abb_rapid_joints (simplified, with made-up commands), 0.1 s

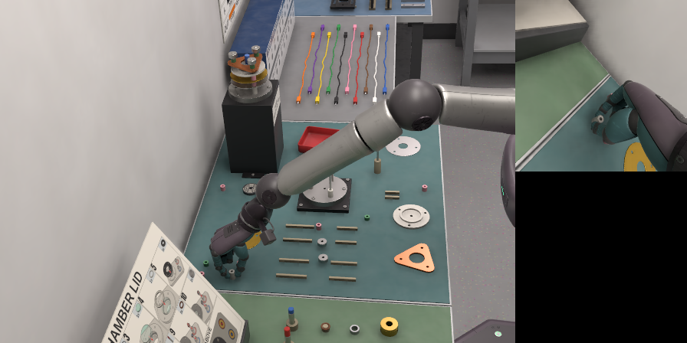R joints -30 72 -20 57 44 19 -28, 734 267 18, 0 0 -100, 94 34 0, 1, tips 16 34 124, 16 56 125, 6 44 68, -10 40 60, -21 40 54. Torso joints 755. Base. Camera 308 1378 1180, 23 -77 -60, -97 -23 -8
MoveAbsJ [-30.1,71.9,-20.3,57.0,43.9,19.0,-27.8], v10, fine, tool0;
g_MoveTo 1.0;
Set_thumb [15.7,34.0,124.1];
Set_index [16.0,56.2,125.4];
Set_middle [6.5,43.9,67.7];
Set_ring [-9.9,39.8,59.9];
Set_little [-21.1,39.5,54.3];
Set_torso [755.0];
Set_base [0.0,0.0,0.0];

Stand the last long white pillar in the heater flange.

MoveAbsJ [-30.2,71.5,-20.3,57.4,43.8,19.1,-27.8], v20, fine, tool0;
g_MoveTo 0.0;
Set_thumb [16.1,47.9,119.9];
Set_index [18.3,43.2,120.5];
Set_middle [6.5,43.9,64.7];
Set_ring [-9.9,40.8,56.9];
Set_little [-21.1,40.6,52.3];
Set_base [-0.1,0.0,0.0];
